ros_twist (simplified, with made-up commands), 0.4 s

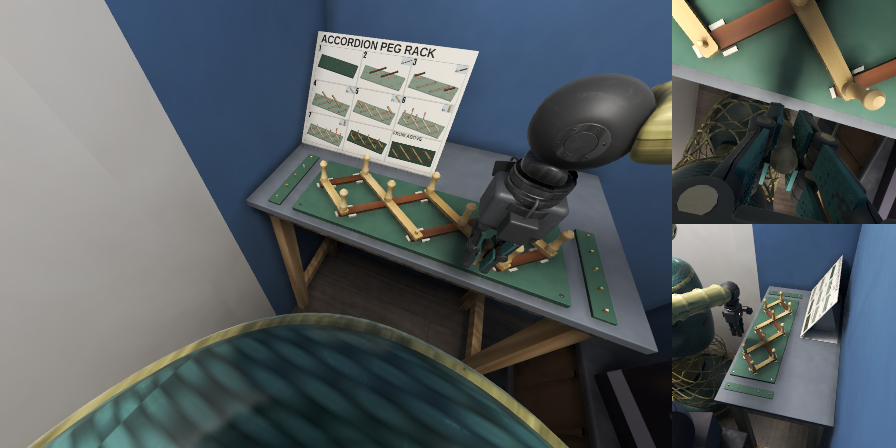R 433 -73 81, 0 -1 -100, 6 -100 1, 14. Base. Camera 117 36 434, 56 30 -77, 47 -88 0

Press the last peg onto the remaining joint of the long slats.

twist: {linear: {x: 0.076, y: 0.199, z: -0.018}, angular: {x: 0.00, y: 0.00, z: 0.00}}
gripper: {position: 0.000}
cmd_vel: {linear: {x: 0.000, y: 0.000}, angular: {z: 0.000}}
